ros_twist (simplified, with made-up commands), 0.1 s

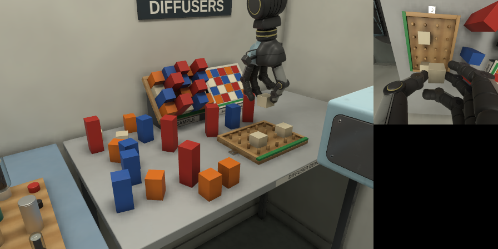R 593 -173 1015, 0 -14 -99, 100 1 -1, 34, tips 0 -28 176, 30 37 178, 0 29 179, -30 -17 149. Base. Camera 22 512 1286, 77 -50 -40, -55 -83 -2

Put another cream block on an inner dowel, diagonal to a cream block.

twist: {linear: {x: -0.001, y: -0.021, z: -0.127}, angular: {x: 0.00, y: 0.00, z: 0.00}}
gripper: {position: 0.020}
thumb: {thumb_x: 0.000, thumb_y: 0.000, thumb_z: 0.000}
index: {index_x: 0.000, index_y: 0.000, index_z: 0.000}
middle: {middle_x: 0.000, middle_y: 0.000, middle_z: 0.000}
ring: {ring_x: 0.000, ring_y: 0.000, ring_z: 0.000}
cmd_vel: {linear: {x: 0.000, y: 0.000}, angular: {z: 0.00}}
